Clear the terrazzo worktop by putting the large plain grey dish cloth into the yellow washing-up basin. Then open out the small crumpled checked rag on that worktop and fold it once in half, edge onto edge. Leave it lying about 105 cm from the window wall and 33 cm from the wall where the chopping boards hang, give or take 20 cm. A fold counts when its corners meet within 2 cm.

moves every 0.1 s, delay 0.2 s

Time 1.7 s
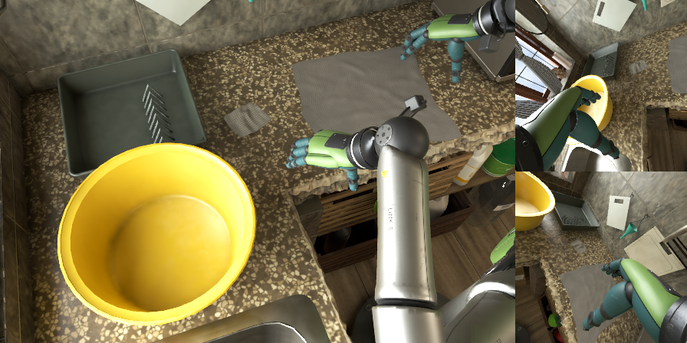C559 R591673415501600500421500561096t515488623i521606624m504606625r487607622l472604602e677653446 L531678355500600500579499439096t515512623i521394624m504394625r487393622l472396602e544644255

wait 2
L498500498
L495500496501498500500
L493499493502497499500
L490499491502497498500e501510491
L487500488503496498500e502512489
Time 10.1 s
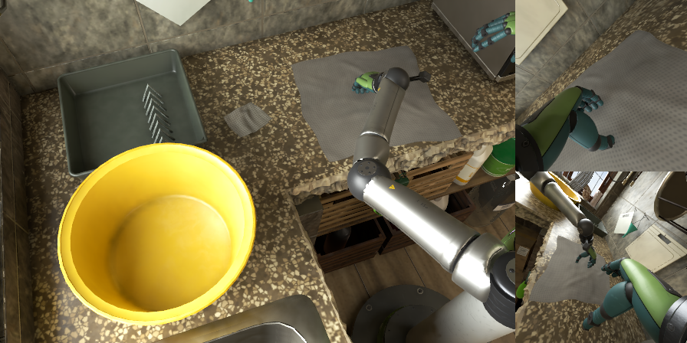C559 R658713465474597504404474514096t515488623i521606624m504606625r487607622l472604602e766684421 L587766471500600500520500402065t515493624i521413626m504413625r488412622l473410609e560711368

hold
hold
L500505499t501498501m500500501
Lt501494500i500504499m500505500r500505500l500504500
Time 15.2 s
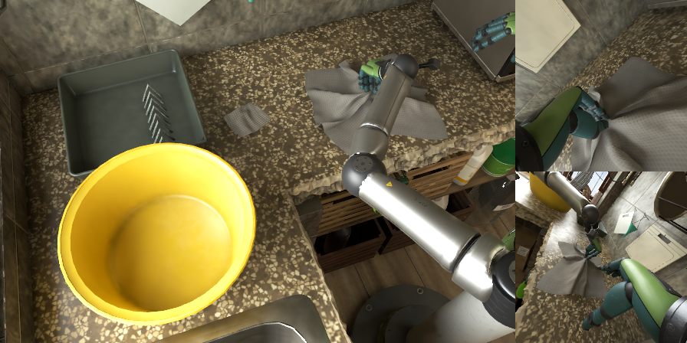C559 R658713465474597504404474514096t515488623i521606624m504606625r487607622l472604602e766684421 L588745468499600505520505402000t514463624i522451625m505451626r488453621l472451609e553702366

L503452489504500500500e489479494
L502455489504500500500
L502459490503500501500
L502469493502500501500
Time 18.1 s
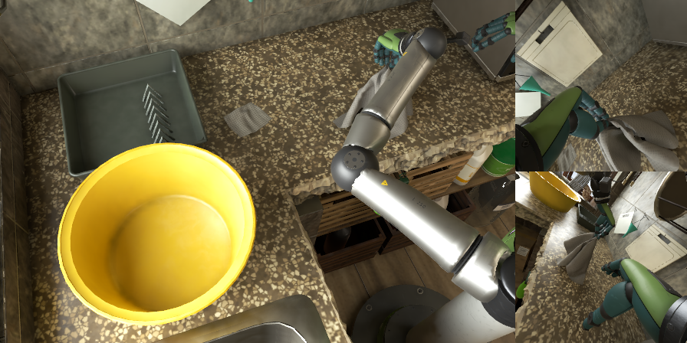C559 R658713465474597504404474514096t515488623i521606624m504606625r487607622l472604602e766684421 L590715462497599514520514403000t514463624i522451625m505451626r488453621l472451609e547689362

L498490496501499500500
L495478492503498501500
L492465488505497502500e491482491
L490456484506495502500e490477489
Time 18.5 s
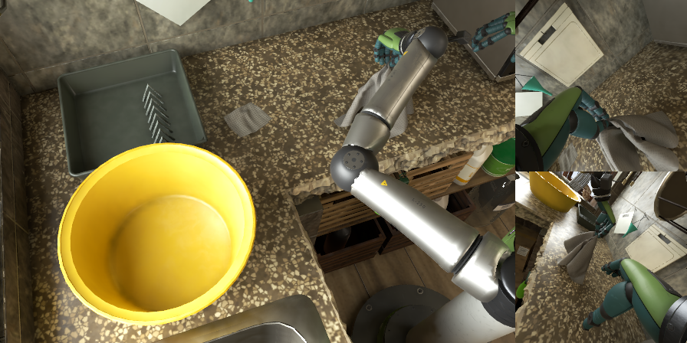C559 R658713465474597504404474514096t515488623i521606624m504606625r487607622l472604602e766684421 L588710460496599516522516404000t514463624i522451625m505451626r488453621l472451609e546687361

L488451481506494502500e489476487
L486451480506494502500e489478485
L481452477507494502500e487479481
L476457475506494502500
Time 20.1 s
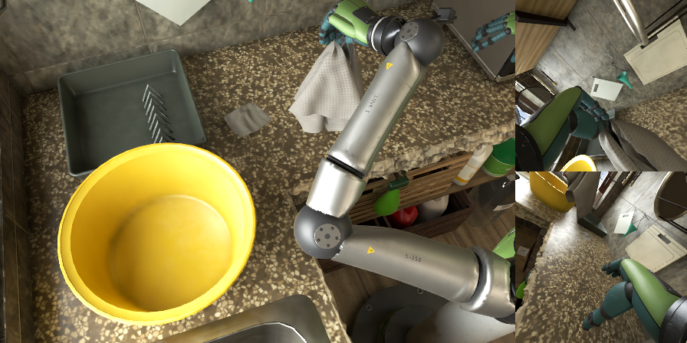C559 R658713465474597504404474514096t515488623i521606624m504606625r487607622l472604602e766684421 L536651415472588538550547428000t514463624i522451625m505451626r488453621l472451609e524667317

L457484467503492503500
L457486468503492502500
L457488468502492501500e499501472
L455490468500491500500
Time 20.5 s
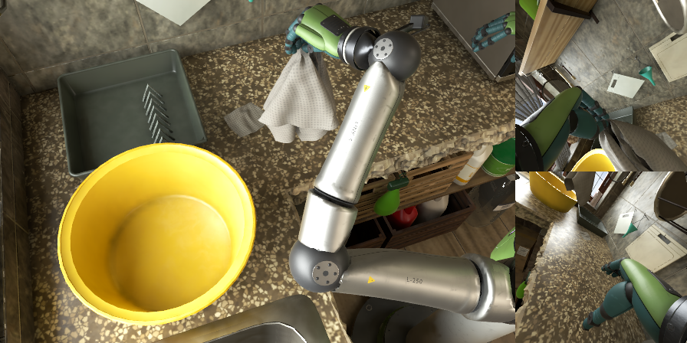C559 R658713465474597504404474514096t515488623i521606624m504606625r487607622l472604602e766684421 L517644402465585539556553436000t514463624i522451625m505451626r488453621l472451609e522669304

L455492468499490499500
L455495469499490499500
L455497469499490499500
L453498468500490499500e501501482
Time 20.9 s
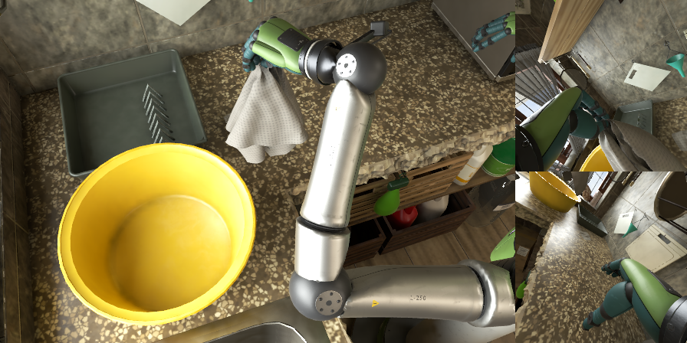C559 R658713465474597504404474514096t515488623i521606624m504606625r487607622l472604602e766684421 L497641388461586534565552444000t514463624i522451625m505451626r488453621l472451609e522669295

L454499469500491499500
L455500469499491499500
L454500468499490499500
L455500469499490500500
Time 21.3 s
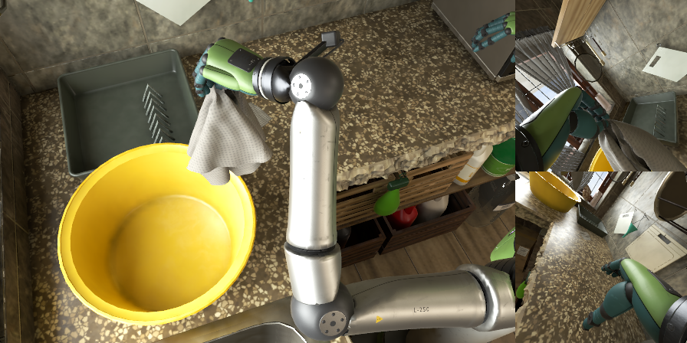C559 R658713465474597504404474514096t515488623i521606624m504606625r487607622l472604602e766684421 L476640374458587527573550454000t514463624i522451625m505451626r488453621l472451609e522670288

L455500470499491500500
L454501470500491499500e501497497
L455505470500490499500e501497497
L456511470499489499500e500500498
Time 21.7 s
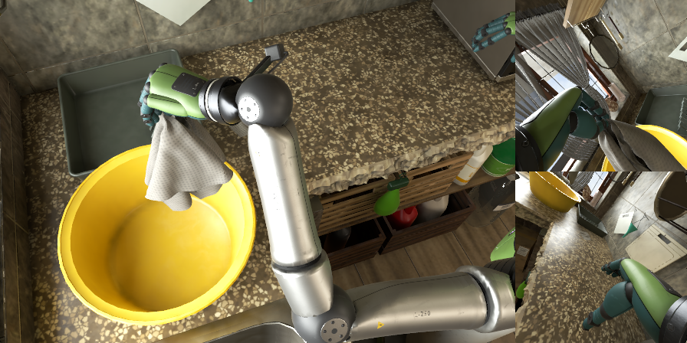C559 R658713465474597504404474514096t515488623i521606624m504606625r487607622l472604602e766684421 L456640361457588521580548463000t514463624i522451625m505451626r488453621l472451609e522670287

L465523477498492497500
L473535483498495495500
L485543491498498494500
L493549496498499494500
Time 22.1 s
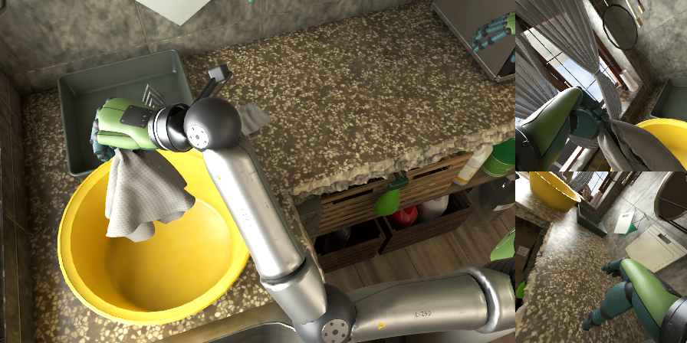C559 R658713465474597504404474514096t515488623i521606624m504606625r487607622l472604602e766684421 L440650350459590513586543472000t514463624i522451625m505450626r488453621l472451609e522671286

L497550499498499494500
L499549500498500494500
L499550501498500493500e502511488
L499549501498500493500
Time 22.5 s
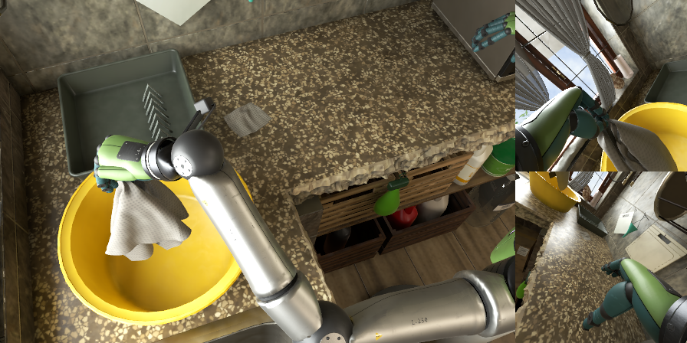C559 R658713465474597504404474514096t515488623i521606624m504606625r487607622l472604602e766684421 L439672349467594510590534472000t514463624i522451625m505450626r488453621l472451609e522679280

L499550501498500493500m500515492
L499550500498500493500
L499550500498500493500
L499550501498500494500
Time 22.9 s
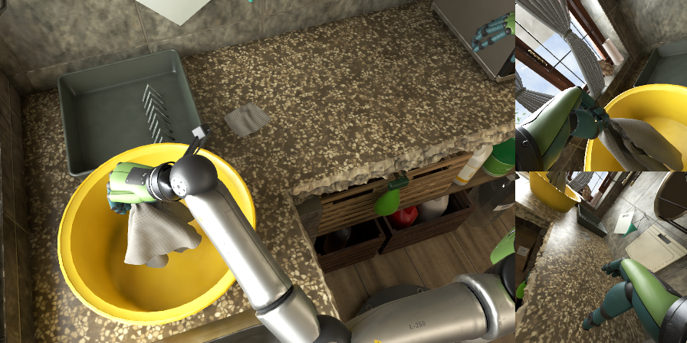C559 R658713465474597504404474514096t515488623i521606624m504606625r487607622l472604602e766684421 L439693349477597507593524471000t514463624i522451625m505451626r488453621l472451609e523684277

L499550501498500494500
L499549500498500493500
L499550500498500493500
L499550501498500493500e499508504
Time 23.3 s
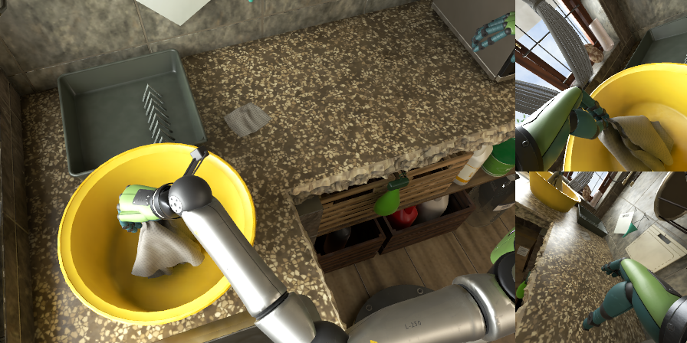C559 R658713465474597504404474514096t515488623i521606624m504606625r487607622l472604602e766684421 L438715349487599504595514470000t514462624i522451625m504451626r488453621l472451609e523689276

L499550501498500494500e499508506
L499547501499500494500e499509508
L499538500499500495500
L499526499499500497500
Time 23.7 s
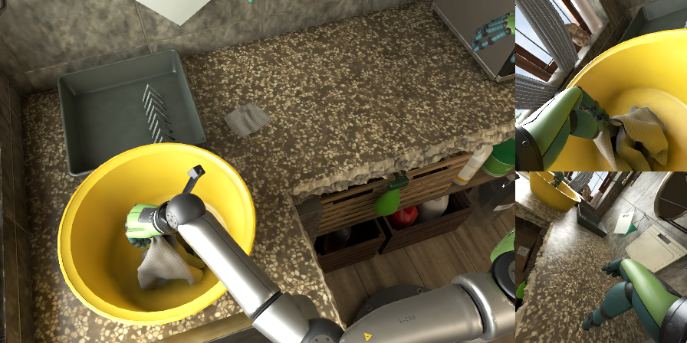C559 R658713465474597504404474514096t515488623i521606624m504606625r487607622l472604602e766684421 L439737349497600501595504470000t514462624i522451625m504451626r488453621l472451609e523693279

L500513500
hold
L500499500500500500500
hold
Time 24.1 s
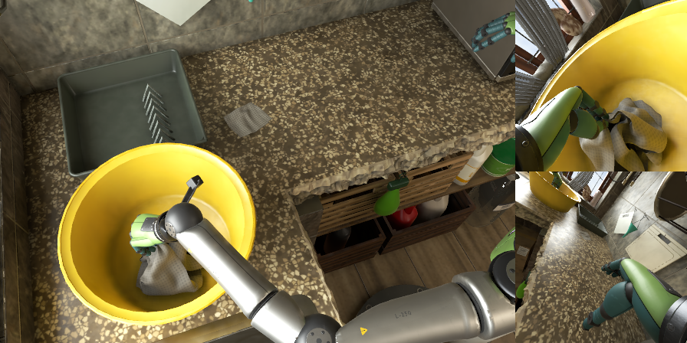C559 R658713465474597504404474514096t515488623i521606624m504606625r487607622l472604602e766684421 L438744349499600500595501470000t514462624i522451625m504451626r488453621l472451609e522695281

hold
Lt506461478i496524487m501511494
Lt506464481i497521489m501512493
Lt504477491i499501499m500516484r501504497l501501499
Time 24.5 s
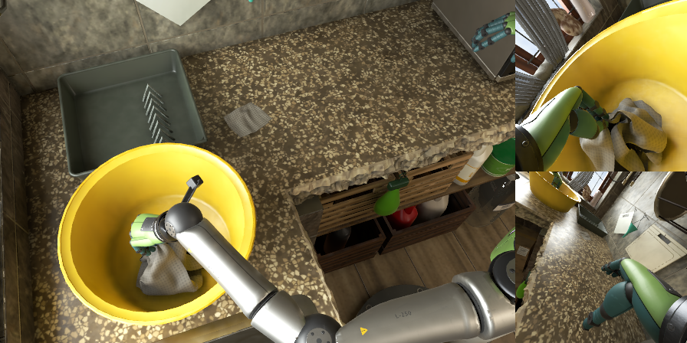C559 R658713465474597504404474514096t515488623i521606624m504606625r487607622l472604602e766684421 L438744349499600500595501470000t514462624i522451625m506451626r488453621l472451609e522695281

Lt501512503i498472504m499518470r503513481l507508492
Lt502538502i498454501m503510455r504513460l511515474
Lt499545500i496451497m502502457r501502453l507510459
Lt498537497i495470495r499495468l500501461
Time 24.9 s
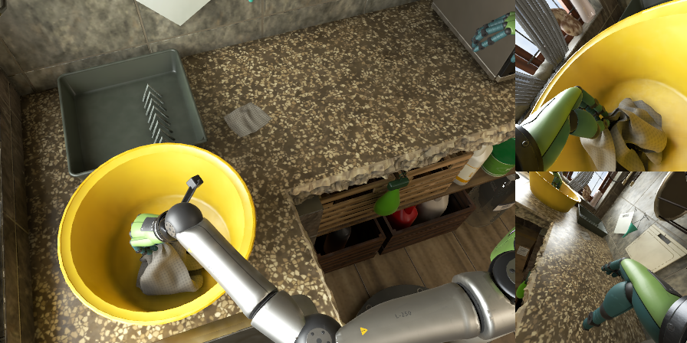C559 R658713465474597504404474514096t515488623i521606624m504606625r487607622l472604602e766684421 L438744349499600500595501470013t517474627i520426629m506465598r491467600l480461599e522694281

Lt500519496i496486496m500495493l498495477
Lt500509497m500498498
Lr500499499l499499498
L500499500t500496501i500502501r500498498
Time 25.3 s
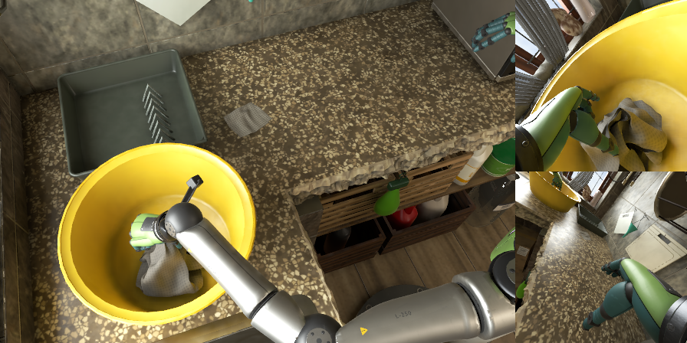C559 R658713465474597504404474514096t515488623i521606624m504606625r487607622l472604602e766684421 L438744349499600500595501470070t515510624i516395624m506457575r490462568l479461561e522694281

L501492501500501500500t500489501i500507501l500500499
L502481503t500484501i500511501
L503468506500502500500t500487500i500512500
L504457508500504500500t499488500i499513500
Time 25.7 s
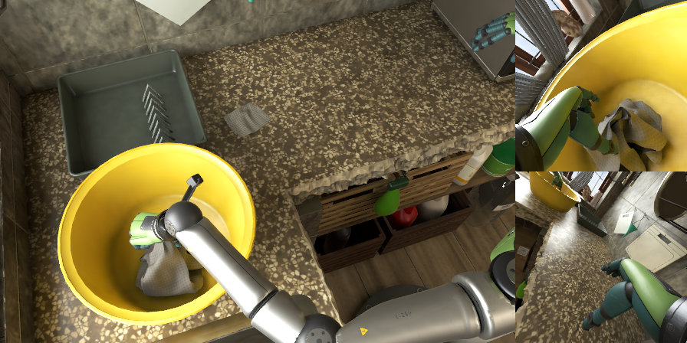C559 R658713465474597504404474514096t515488623i521606624m504606625r487607622l472604602e766684421 L439740350499600500595501469057t516501624i516402625m506456575r490460566l479461560e522694281

L505452510500504500500t499487500i499514500
L506450512500504499500t500485500i500514500
L510453521500505499500t500488500i500513500
L515461529499506500500t500499500i500503500e497486519
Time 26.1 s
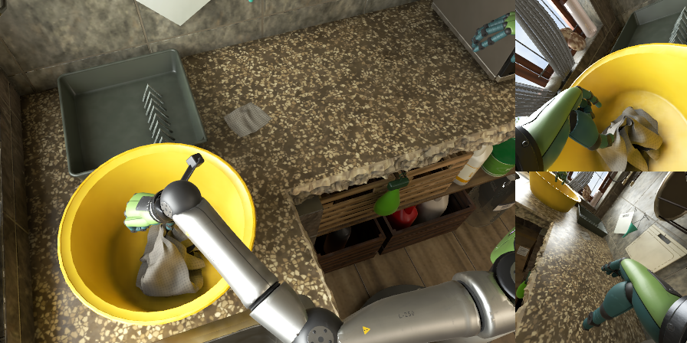C559 R658713465474597504404474514096t515488623i521606624m504606625r487607622l472604602e766684421 L441720354500600501593501464032t515485624i515419625m506456575r490460566l479461560e521689284

L519474537499507500500t501487498i502515498m500500498r500500498l500500498e497489521
L522485543500507500500t501500500i500503500m499500500r500500499l500499500e498494522
L524495547500507500500t500498500i500503500l500500501
L525500548500507500500t500492499i500508499m500500499l501500500
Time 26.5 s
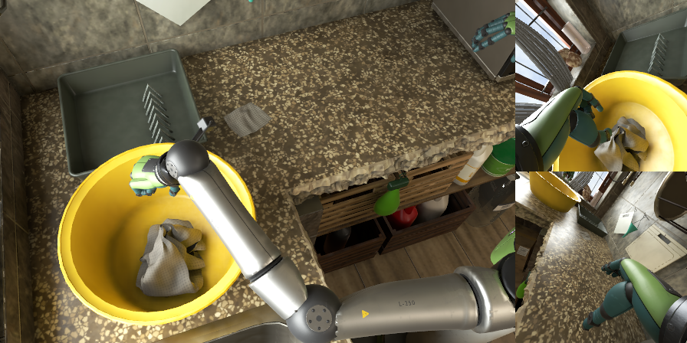C559 R658713465474597504404474514096t515488623i521606624m504606625r487607622l472604602e766684421 L449707369500600500589500455015t515475624i516432624m506456573r490460565l479461559e520684293

L524502547500506500500t499500500i499499500m501500500r500500501l500500501
L524503548500506500500t501492499i501507499m500500499r500499500l500500499
L524503548500506500500t500505501i499495501m500500501r500500501l500500501
L524504548500507500500e503498530
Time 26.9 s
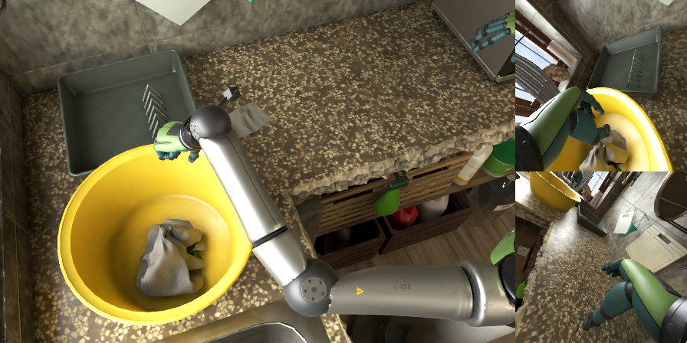C559 R658713465474597504404474514096t515488623i521606624m504606625r487607622l472604602e766684421 L460708390499600500585500447013t515473624i515433625m506457573r490460566l479461560e520685305

L524508547500507500500i499495501
L524512545501507500500
L523519544501507500500l500500499
L521525542500508500500
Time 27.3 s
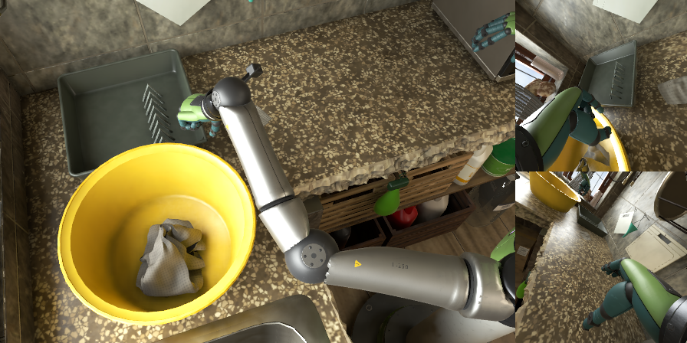C559 R658713465474597504404474514096t515488623i521606624m504606625r487607622l472604602e766684421 L471711410500600500578500438018t515476624i515430625m506457574r490460566l479461560e522685318

L519531538500509500500
L518536535500509500500
L516539531500509500500e508514520
L515542530500509500500
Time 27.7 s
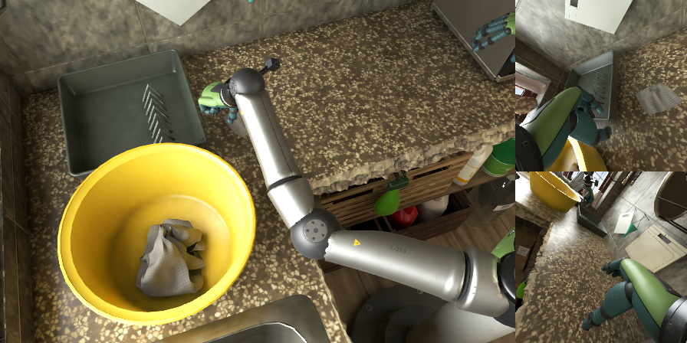C559 R658713465474597504404474514096t515488623i521606624m504606625r487607622l472604602e766684421 L479724426500600500570500429019t515477624i515430625m506457574r490460566l478461559e526691330

L513540526501508500500
L513539524501508500500
L509530518500506501500
L506521513500504501500
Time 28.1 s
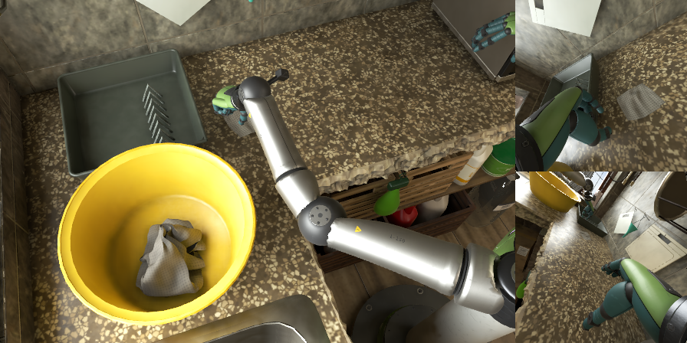C559 R658713465474597504404474514096t515488623i521606624m504606625r487607622l472604602e766684421 L486742438500600500560500420019t515477624i515430625m506457574r490460566l478461559e531698339

L503512507
hold
hold
L505506504499500501500
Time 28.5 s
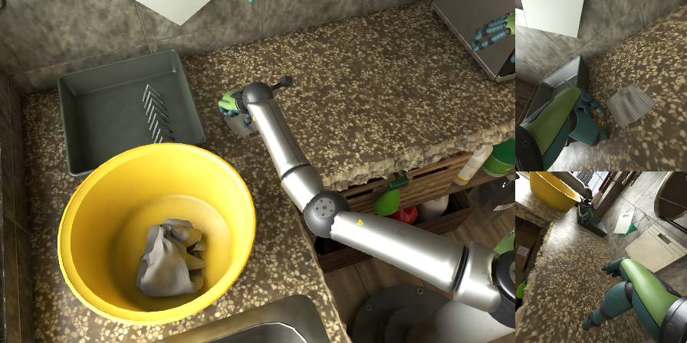C559 R658713465474597504404474513096t515488623i521606624m504606625r487607622l472604602e766684421 L487747442499600500557500418019t515477624i515430625m506457574r490460566l478461559e533700343

L510513508498500503500
L515519512497500505500
L518523514497500506500
L518524515496500506500
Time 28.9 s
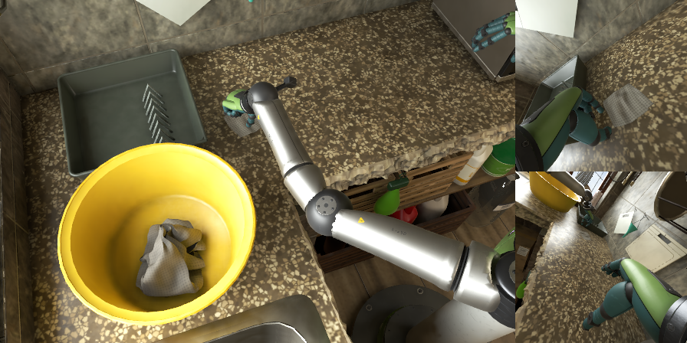C559 R658713465474597504404474514096t515488623i521606624m504606625r487607622l472604602e766684421 L491752444495600497557500418019t515477624i515430625m506457574r490460566l478461559e535702345

L514521512496500505500
L509517507498500503500
L504514503
L501512501500500501500
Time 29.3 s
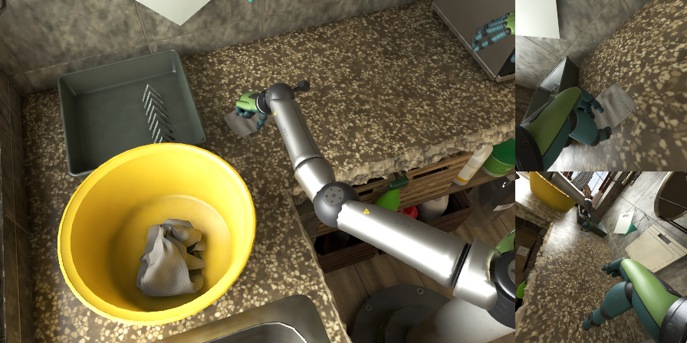C559 R658713465474597504404474514096t515488623i521606624m504606625r487607622l472604602e766684421 L497761449489599493557501418019t515477624i515430625m506457574r490460566l478461559e540705351

L501512501
L500511500e502501502
L500510500
L500506500
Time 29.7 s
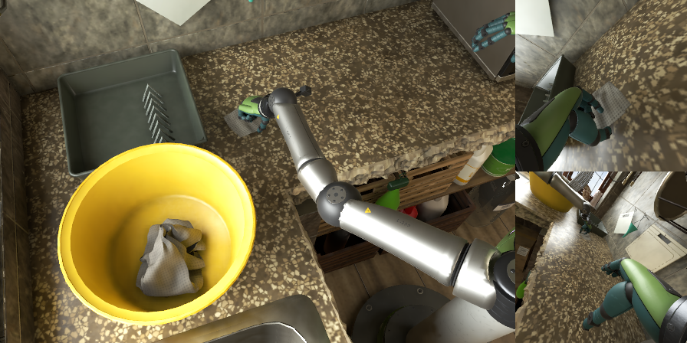C559 R658713465474597504404474514096t515488623i521606624m504606625r487607622l472604602e766684421 L497767450488599493557501418019t515477624i515430625m506457574r490460566l478461559e541707352

hold
hold
Lt501495500i500505500
hold
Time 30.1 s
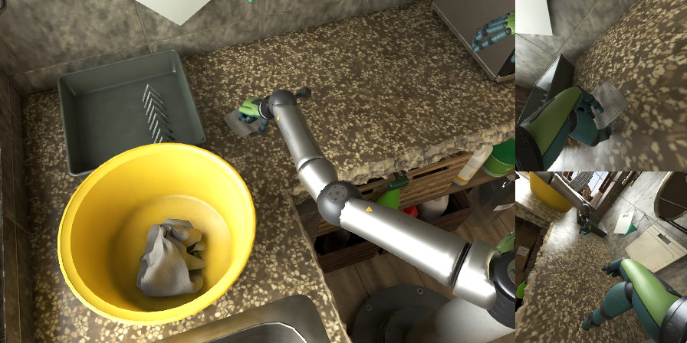C559 R658713465474597504404474514096t515488623i521606624m504606625r487607622l472604602e766684421 L497767450488599493557501418019t514477624i515430625m506457574r490460566l478461559e541707352

Li500506500
Lt501494500i500506500
Lt501493500i500506500
Li501506500
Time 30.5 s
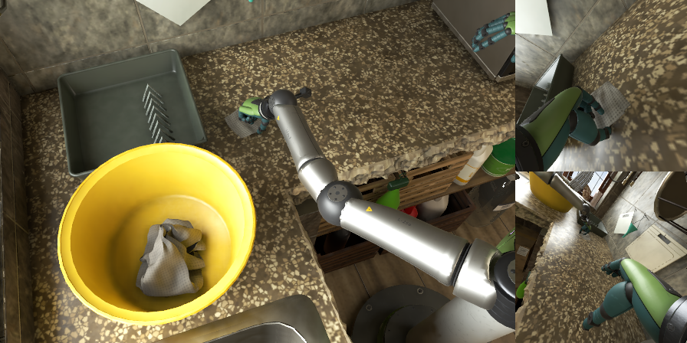C559 R658713465474597504404474514096t515488623i521606624m504606625r487607622l472604602e766684421 L498767450488599493557501418015t514476625i515435626m506457574r490460566l478461559e541707352

Lt501491499i501506500
Lt501491499i501506500
Lt502491499i501507500
Lt501494500i501507500
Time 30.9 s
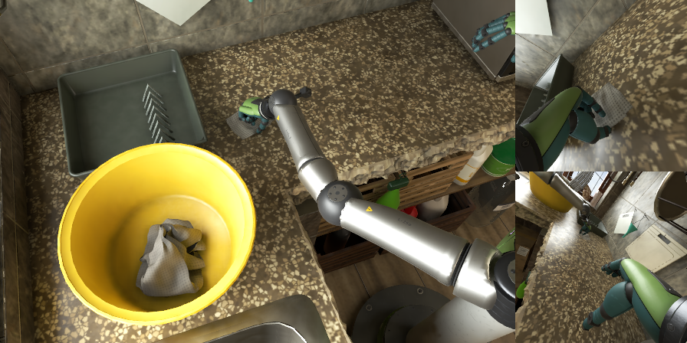C559 R658713465474597504404474514096t515488623i521606624m504606625r487607622l472604602e766684421 L497767450488599493557501418006t514470625i516442626m506457574r490460566l478461559e541707352

Lt500495500i501508499
Lt500495500i501508498
Lt500494499
Lt501493500
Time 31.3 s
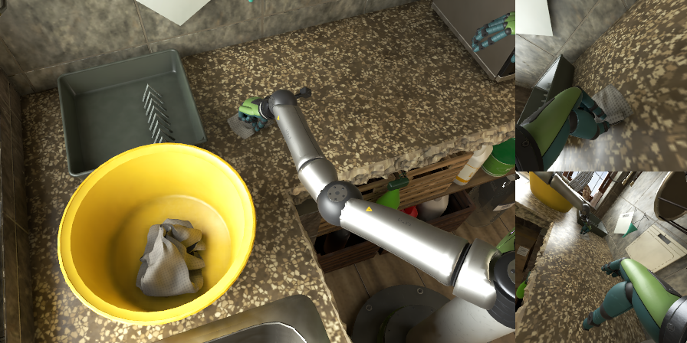C559 R658713465474597504404474514096t515488623i521606624m504606625r487607622l472604602e766684421 L498767450488599493557502418000t515465625i517449625m506457574r490460566l478461559e541707352

hold
Lt501492500
Lt501493498i501503499
Lt501489496i501508497m500500499r500500498l500500499
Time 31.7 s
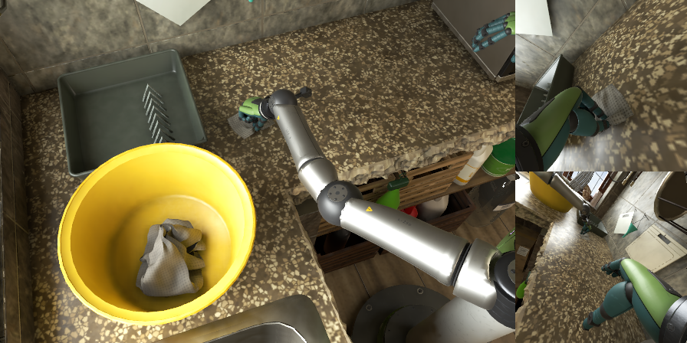C559 R658713465474597504404474514096t515488623i521606624m504606625r487607622l472604602e766684421 L498767450488599493557501418000t514463626i517449626m506457574r490460566l478461559e541707352

Lt502485495i502511496m500500497r500500497l501500497
hold
Lm500500497r500500497l501499497
Lm500500497r500500497
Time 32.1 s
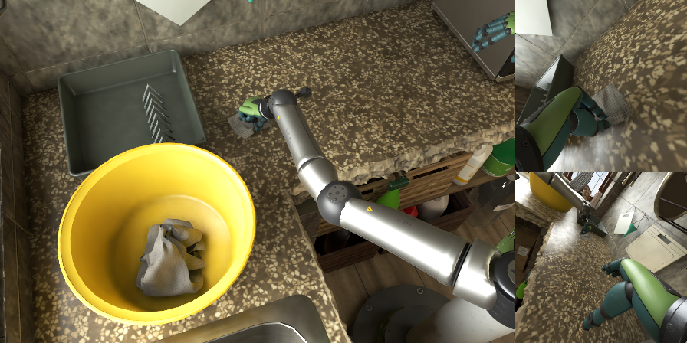C559 R658713465474597504404474514096t515488623i521606624m504606625r487607622l472604602e766684421 L498767450488599493557501418000t515463626i517449625m506457572r490460564l479461557e541707352

Lm500500497r500500497l500500498
Lm500500497r500500497l500500498
Lm500500497l500500498
Rt505503501i500503499 Lm500500497r500499497l500499498
Rt534524502i501513494m500508499r500503499 Lm500500497l500499498
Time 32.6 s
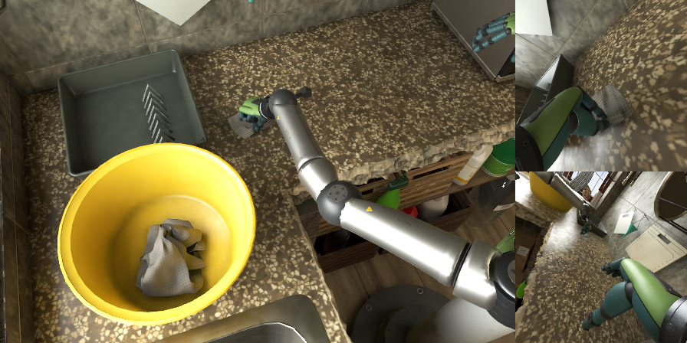C559 R658713465474597504404474514096t515488623i521606624m504606625r487607622l472604602e766684421 L498767450488599493557501418000t515463626i517449626m506456568r490460560l479460554e541707352

Rt557554489i503522488m500522495r499512496l498504497 Lm500500497r500499498
Rt553580469i505532477m500535486r497525488l494507495 Lm500499498l500499499
Rt516588454i504526479m500532484r496528484l491513489 Lr499499499l500499499
Rt485566461i503515486m501520486r497519486l490516486 Lm500499499
